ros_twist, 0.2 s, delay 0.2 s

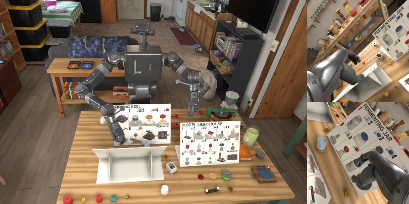R 520 -197 145, 4 1 -100, 86 52 4, 37, tips 15 21 124, 24 73 126, 7 73 126, -10 40 66, -22 39 60. L 516 249 356, 5 0 -100, -98 18 -5, 42, tips 15 -18 124, 24 -75 125, 7 -76 125, -10 -40 66, -21 -39 59. Base. Camera 1497 -161 1161, -80 14 -58, 13 99 6

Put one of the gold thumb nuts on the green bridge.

right_twist: {linear: {x: -0.057, y: -0.148, z: -0.152}, angular: {x: -0.01, y: 0.04, z: 0.50}}
right_gripper: {position: 0.037}
right_thumb: {thumb_x: 0.000, thumb_y: 0.000, thumb_z: 0.000}
right_index: {index_x: 0.000, index_y: 0.000, index_z: 0.000}
right_middle: {middle_x: 0.000, middle_y: 0.000, middle_z: 0.000}
right_ring: {ring_x: 0.000, ring_y: 0.000, ring_z: 0.000}
right_little: {little_x: 0.000, little_y: 0.000, little_z: 0.000}
left_twist: {linear: {x: 0.000, y: -0.002, z: 0.000}, angular: {x: 0.00, y: 0.00, z: 0.00}}
left_gripper: {position: 0.042}
left_thumb: {thumb_x: 0.000, thumb_y: 0.000, thumb_z: 0.000}
left_index: {index_x: 0.000, index_y: 0.000, index_z: 0.000}
left_middle: {middle_x: 0.000, middle_y: 0.000, middle_z: 0.000}
left_ring: {ring_x: 0.000, ring_y: 0.000, ring_z: 0.000}
left_little: {little_x: 0.000, little_y: 0.000, little_z: 0.000}
cmd_vel: {linear: {x: 0.000, y: 0.000}, angular: {z: 0.00}}
